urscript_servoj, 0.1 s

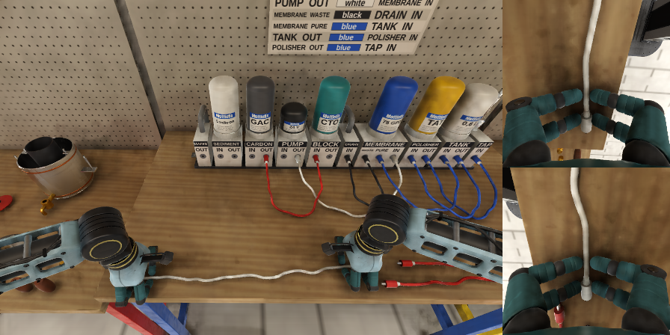R joints 50 67 -75 124 65 -80 55, 360 -238 -8, 1 0 -100, 100 5 1, 8, tips 19 -11 109, 19 12 109, -19 14 109, -19 -14 109. L joints 46 72 -73 130 63 -79 62, 333 250 -8, 0 0 -100, -100 -6 0, 8, tips 19 12 108, 19 -12 108, -19 -13 109, -19 14 109. Torso joints 706. Base. Head 0 45. Camera 132 0 569, 71 0 -71, 0 -100 0
servoj([0.8678, 1.1635, -1.3012, 2.1705, 1.1287, -1.4041, 0.9594]) # right
rq_move(238) # right
set_thumb([0.019, -0.011, 0.109]) # right
set_index([0.019, 0.012, 0.109]) # right
set_middle([-0.019, 0.014, 0.109]) # right
set_ring([-0.019, -0.014, 0.109]) # right
servoj([0.7949, 1.2538, -1.2725, 2.2666, 1.0999, -1.3846, 1.0830]) # left
rq_move(238) # left
set_thumb([0.019, 0.012, 0.108]) # left
set_index([0.019, -0.012, 0.108]) # left
set_middle([-0.019, -0.013, 0.109]) # left
set_ring([-0.019, 0.014, 0.109]) # left
set_torso([0.706])
set_base([0.000, 0.000, 0.0000])
set_head([-0.0008, 0.7847])

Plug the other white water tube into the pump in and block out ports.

servoj([0.8658, 1.1607, -1.3032, 2.1654, 1.1280, -1.4010, 0.9576]) # right
rq_move(255) # right
set_thumb([0.019, -0.006, 0.109]) # right
set_index([0.019, 0.007, 0.109]) # right
set_middle([-0.019, 0.015, 0.109]) # right
set_ring([-0.019, -0.015, 0.109]) # right
servoj([0.7922, 1.2506, -1.2753, 2.2607, 1.0980, -1.3806, 1.0811]) # left
rq_move(252) # left
set_thumb([0.019, 0.008, 0.109]) # left
set_index([0.019, -0.008, 0.109]) # left
set_middle([-0.019, -0.015, 0.109]) # left
set_ring([-0.019, 0.015, 0.110]) # left
set_base([0.000, 0.000, -0.0001])
set_head([0.0001, 0.7825])
